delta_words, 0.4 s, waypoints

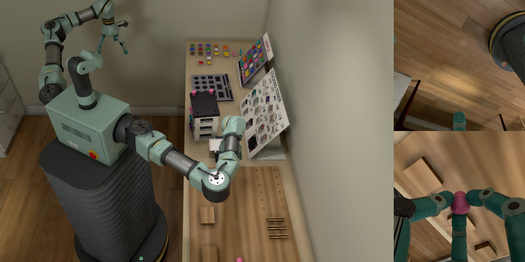R 163 1204 914, 0 100 0, 50 0 -87, 16, tips 0 -15 145, 14 8 146, -14 8 145. L -428 1083 1592, 0 100 0, 88 0 -48, 142, tips 0 82 147, 71 -41 147, -71 -41 147. Base. Camera 1391, 2 74 67, 100 -2 0

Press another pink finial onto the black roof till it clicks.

R left 20 up 38 away 159 cw 3 close 15t500519489i475485482m524487484 L right 0 tipaway 0 B500500500
